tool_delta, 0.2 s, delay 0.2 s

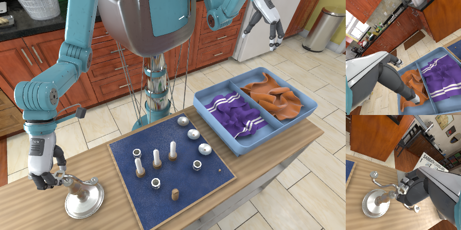R -302 507 221, 0 100 1, -8 1 -100, 20, tips 15 30 124, 24 64 125, 6 66 125. L 316 341 659, 0 100 0, -70 0 72, 96, tips 15 12 123, 21 -106 124, 4 -106 125. Base. Camera 713, 1 75 66, 100 -2 0

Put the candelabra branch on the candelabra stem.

R502500505499500500485t503526490i497487496m500486494 L500500500
